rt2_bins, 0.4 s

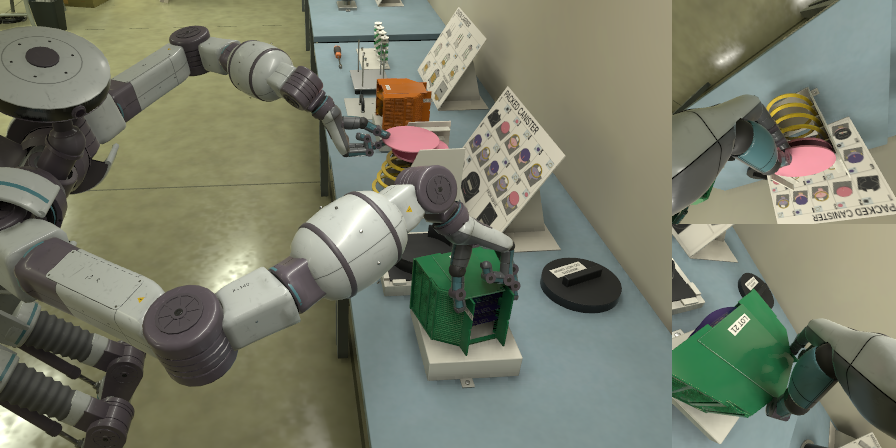R 973 -342 173, 8 -35 -93, 97 23 0, 58, tips 22 4 154, 21 111 155, 9 54 83. L 865 269 198, 99 -2 -12, 12 18 98, 0, tips 22 -48 152, 25 -66 154, 9 -54 82. Base. Camera 625 -1220 933, 7 83 -55, 100 -8 0

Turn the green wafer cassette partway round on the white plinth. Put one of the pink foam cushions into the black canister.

0 141 133 128 128 128 187 163 128 128 128 128 128 128 128 130 125 71 125 128 128 128 128 255 128 128 128 128 128 128 128 127 127 128 128 128
